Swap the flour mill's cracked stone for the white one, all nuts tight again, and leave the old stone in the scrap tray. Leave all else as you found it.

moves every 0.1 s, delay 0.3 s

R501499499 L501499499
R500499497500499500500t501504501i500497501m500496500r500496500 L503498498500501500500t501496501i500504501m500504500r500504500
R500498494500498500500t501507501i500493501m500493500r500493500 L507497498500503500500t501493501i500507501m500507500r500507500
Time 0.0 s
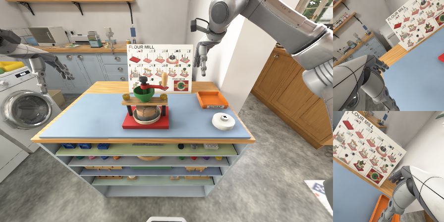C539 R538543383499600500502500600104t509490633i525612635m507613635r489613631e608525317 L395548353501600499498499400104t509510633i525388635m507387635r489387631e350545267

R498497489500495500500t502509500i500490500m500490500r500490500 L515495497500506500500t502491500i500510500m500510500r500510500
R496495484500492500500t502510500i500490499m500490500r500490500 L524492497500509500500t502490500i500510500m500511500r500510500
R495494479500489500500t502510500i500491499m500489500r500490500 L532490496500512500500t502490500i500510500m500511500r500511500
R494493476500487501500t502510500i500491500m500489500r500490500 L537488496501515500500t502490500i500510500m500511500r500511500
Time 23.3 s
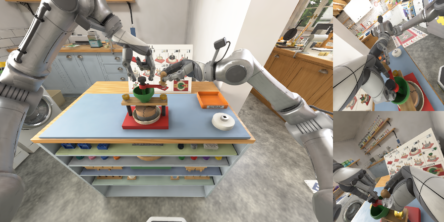C539 R499541354407534487486500599018t515531634i525565636m507564636r489544567e619568310 L478541349500600500401500484026t514479634i516420635m507453580r489456571e389542320

Rt501512497r500501497
Rt501512497r500501497
Rt501512497r500501498
Rt501512497i499495499 Lt500498500i500502500
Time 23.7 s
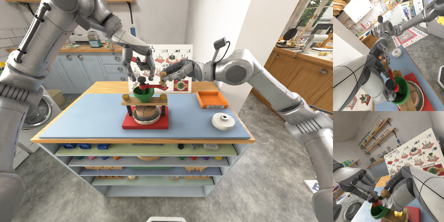C539 R499541354407534487486500599018t515530634i526565635m507564635r489544563e619568310 L478541349500600500401500484026t514479634i516420635m507453580r489456571e389542320

Rt501512497r500502499 Lt501495500i500505500
Rt501512497 Lt501495500i500505500
Rt501512497 Lt501495500i500505500
Rt501512497 Lt501496500i500505500
Rt501512497 Lt500501500i500505500
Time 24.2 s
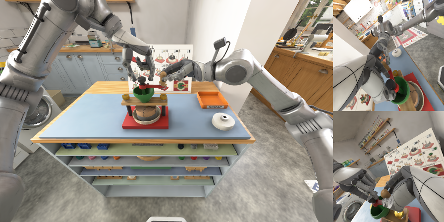C539 R499541354407534487486500599018t515530634i525565636m507564635r489546560e619568310 L478541349500600500401500484022t514475634i516423636m507453580r489456571e389542320

Rt501512497 Li500506500
R499499499t501512497 Li500506500
Rt501512497 Lt500497499i500502499
Rt501512497 Lt501492499i501506498m500500499r500500499
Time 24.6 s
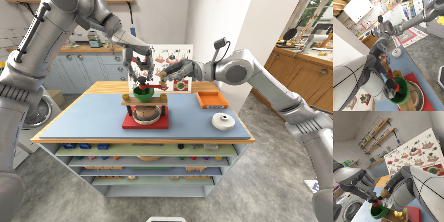C539 R499541354407534487486500599018t515530634i525565636m507564635r489547560e619568310 L478541349500600500401500484018t514474634i516428636m507453580r489456571e389542320

Rt501512497 Lt501492499m500500496r500500497
Rt501512497 Lt501492499
Rt501512497 Lt501493499i501506499m500500497r500500497
Rt501512497 Li501507498m500500497r500500497
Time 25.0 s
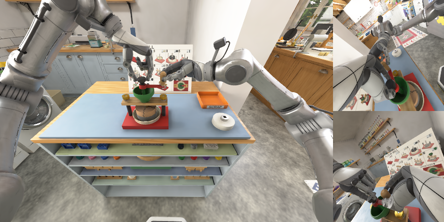C539 R499541354407534487486500599018t515530634i525565636m507564635r489547560e619568310 L478541350500600500401500484016t515474634i517431635m507453579r489456570e389542320

Rt501512497 Lt501492498m500500497r500500497
Rt501512497 Lt501492498m500500497r500500497
Rt501512497 Lt501492498m500500497r500499497
Rt501512497 Lt501492498m500500497r500499497
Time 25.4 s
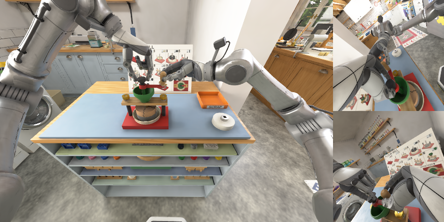C539 R499541354407534487486500599018t515530634i525565636m507564635r489547560e619568310 L478541350500600500401500484016t515473634i517431635m507453574r489456566e389542320

Rt501512497 Lt501492499i501508498m500500497
Rt501512497 Lt501491499m500499497r500499498
Rt501512497 Lt501491499
Rt501512497 Lt501491498r500499499
Rt501512497 Lt501491498r500499499
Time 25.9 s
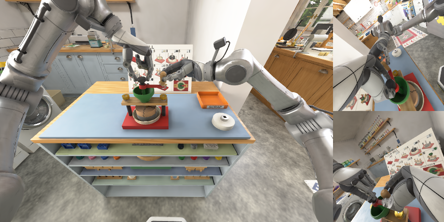C539 R499541354407534487486500599018t515530634i525565636m507564635r489547560e619568310 L478541349500600500401500484016t515473634i517431635m507453570r489455562e389542320

Rt501512497 Lt501491498i501509498m500500499
Rt501512497 Lt501490498
Rt501512497 Lt501490498
Rt501512497 Lt501490498
Rt501512497m499494498 Lt501490498i501510497
Rt501512497
Rt501512497 Lt501489498
Rt501512497 Lt501489497
Rt501512497 Lt501489497
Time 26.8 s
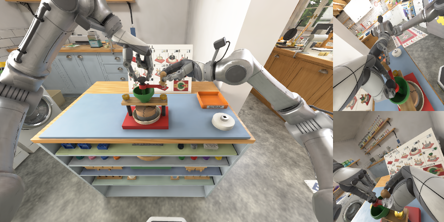C539 R499541354407534487486500599018t515530634i525565636m506564635r489547560e619568310 L478541349500600500401500484016t515473634i517431635m507452568r489454560e389542320

Rt501512497 Lt501488497i502511497
Rt501512497 Lt501488498
Rt501512497 Lt501488498
Rt501512497 Lt501488498
Rt501512497 Lt501488497
Rt500512497 Lt501488497
Rt500512497 L500499499500499500500t501488497
Rt500512497 L500499499500494500500t501489498
Rt500512497 L500499499500488500500t501489498
Rt500512497 L500499498500484500500t501488498
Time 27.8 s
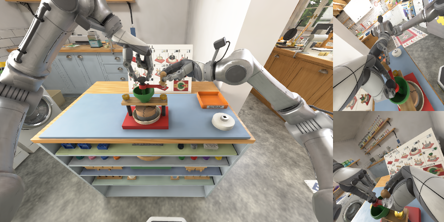C539 R499541354407534487486500599018t515530634i525565636m506564635r489547560e619568310 L478541350500600500401500484015t515473634i517431635m507452568r489454560e389542320

Rt500512497 L499499498500483500500t501488497
Rt500512497i500495498 L499499499500484500500
Rt500512497 L500499499500484500500
Rt500512497 L500499499500484500500
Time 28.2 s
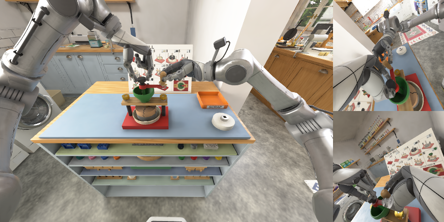C539 R499541354407533487486500599018t515530634i525565636m506564636r489547560e619568310 L478541349499600499407499465016t515473634i517431635m507452568r489454560e386540318

Rt500512497i499496499 L499499499501483500500
Rt500512497 L499499499501483500500
Rt500512497 L500499498500483500500t501491498
Rt500511497i499495498 L500499498500484500500
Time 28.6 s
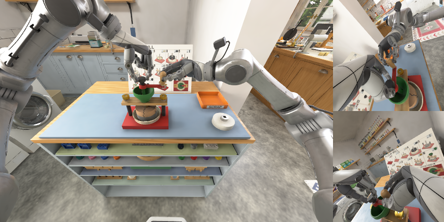C539 R498541354407534487486500599018t515531634i526565635m506564636r489547560e619568311 L478541350500600499417499444014t515471634i518431635m507452568r489454560e385537316

Rt500511497 L500499499501484500500
Rt500511497 L499499500501484500500t500493499
Rt500511497 L499499499500484500500t500493498i500509497
Rt500511497 L500499499500484500500t500493498
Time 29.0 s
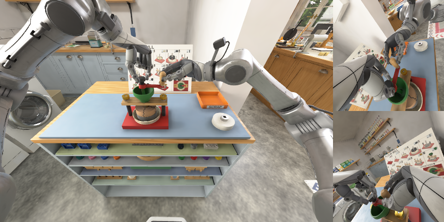C539 R498541354407533487486500599018t515531634i526566635m506564636r489547560e619568311 L478541349500600499432500427011t515469633i518432635m507452568r489454560e385534316

Rt500511497m500493497 L500499499500483500500t500494498
Rt500511497 L499499499500483501500t500495499
Rt500511498 L499499499500485501500t500496499
Rt500511498 L499498499500490501500t499497500
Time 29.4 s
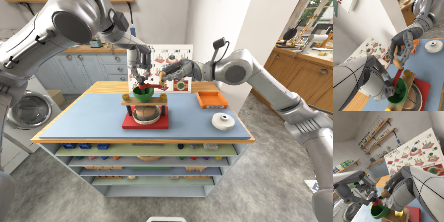C539 R498541354407533487486500599018t515531634i526566635m506564636r489547560e619568311 L479541349501600499451500413008t516467633i517434634m507452568r489454560e387531316

Rt500511497 Lt499497500
Rt500511497 L498499499501499500500t499497500i501507498
Rt500511497 Lt499497499
Rt500511497 Lt499497499
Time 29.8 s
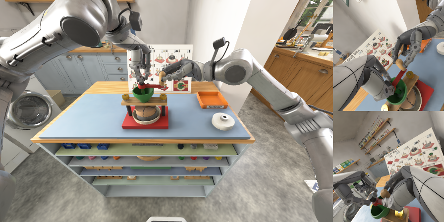C539 R498541354407533487486500599018t515531634i526566635m507564636r489547560e619568311 L479541349501600499464499407006t516466633i517435634m507452568r489454560e389528317

Rt500511497 L498499499500498500500t499497499
Rt500511497 L499499499499487500500t499497499
Rt500511497 L500499499499475501500t499497499
Rt500511497 L501498499500469501500t499497499
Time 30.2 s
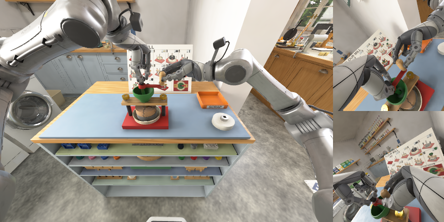C539 R498541354407533487486500599018t515531634i526566635m507564636r489547560e619568311 L479541349501600500465500406006t516466633i518436634m507452568r489454560e389528317

Rt500511497 L500498499501468501500t500495499i500508498
Rt500511497 L499498499500467501500t500495499
Rt500511497 L500499499500469501500t500496499
Rt500511497 L499499498500480501500t499497499i500506498
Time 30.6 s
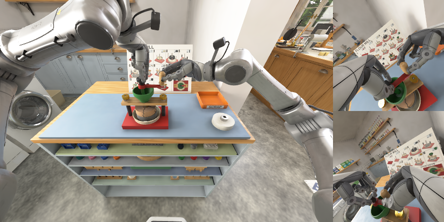C539 R498541354407533487486500599018t515531634i526565635m507564636r489547560e619568311 L480541350502600499503499400002t517463632i518438634m507452568r489454560e396521320

Rt500512497 L498498497500492501500t499497500
Rt500512497 Lt499498500i500505499
Rt500512497 L498499498500500500500t499498500i500506498
Rt500512497 Lt499498499i500507498
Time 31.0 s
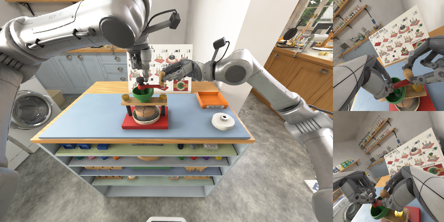C539 R498541353407533487486500599017t515531634i526565635m507563635r489547560e619568310 L480541350502600500532499405000t517459631i518441633m507452568r489454560e403515321

Rt500512497 Lt499498500i501507498
Rt500512497 Lt499498500
Rt500512497 Lt499498500
Rt500512497 L499499498500500500500t499497499i501507498
Rt500512497 Lt499501500i500503499m500500502r500500501
Rt500512497i500496499 Lt498509502i499493501m500501505r500502505
